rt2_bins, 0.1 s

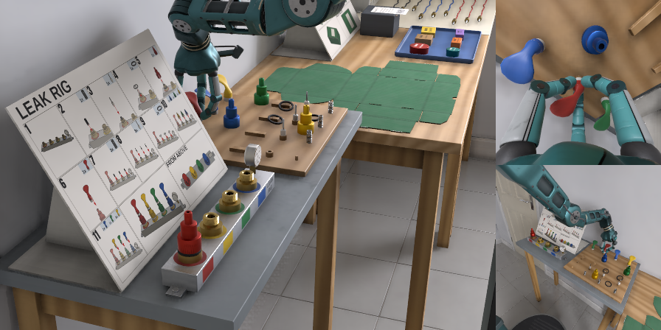R 540 -263 35, 0 0 -100, -1 100 0, 12, tips 0 -13 151, 12 7 151, -15 9 152. Base. Camera 262 1167 605, 11 -90 -43, -99 -12 0

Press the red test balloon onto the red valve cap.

0 128 128 130 128 128 128 255 128 128 128 128 128 128 128 128 128 128 128 128
